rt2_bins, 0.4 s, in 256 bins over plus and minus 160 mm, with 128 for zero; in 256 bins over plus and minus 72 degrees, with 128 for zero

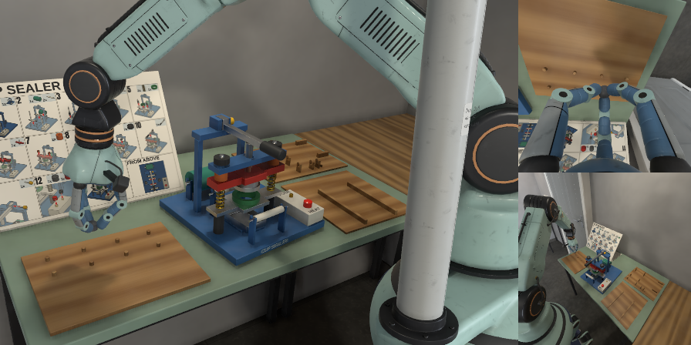R 415 420 110, 4 8 -100, 39 92 9, 11, tips 0 -14 146, 11 6 145, -12 7 146. Base. Camera -325 650 571, 71 -57 -43, -60 -80 7

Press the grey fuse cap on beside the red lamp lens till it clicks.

0 119 84 182 129 128 134 255 128 129 127 128 128 128 127 127 128 128 128 128
